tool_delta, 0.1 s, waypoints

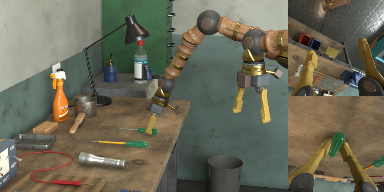R 23 640 1832, -32 94 7, -21 0 -98, 20. L 310 405 1295, 0 100 0, 55 0 -84, 100. Camera 661, 0 26 96, 100 0 0

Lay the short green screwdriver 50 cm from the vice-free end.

R486490487500499500493 L500500500500500500500
